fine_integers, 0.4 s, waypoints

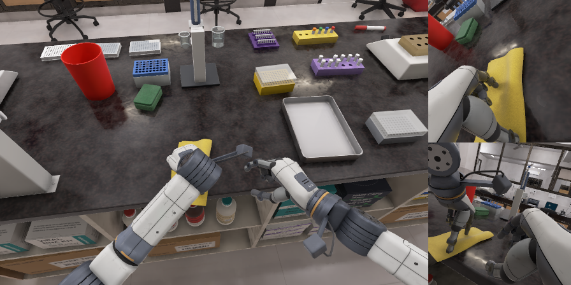R 357 -130 81, 40 57 -71, 80 15 58, 26, tips 15 18 124, 15 75 125, 6 43 74, -10 40 66, -22 39 60. L 428 1 16, 1 -1 -100, -96 -28 0, 58, tips 15 3 125, 15 -96 125, 6 -43 74, -10 -40 66, -21 -39 60. Camera 113 -10 564, 60 -8 -80, -13 -99 0
35728,-13030,8079,16599,23858,11879,2598,1509,1824,12392,1540,7518,12507,619,4326,7442,-1016,4027,6632,-2155,3939,5956,42811,120,1569,25076,-18842,213,5786,1483,313,12479,1482,-9610,12518,633,-4337,7448,-979,-4007,6572,-2149,-3897,5965

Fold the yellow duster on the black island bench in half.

35714,-13012,8035,16581,23944,11881,2613,1518,1806,12393,1540,7523,12505,609,4346,7385,-1035,4018,6557,-2093,3927,5816,42690,945,1258,25993,-17605,180,5761,1766,231,12434,1502,-9593,12565,630,-4338,7459,-983,-3998,6571,-2133,-3943,5981
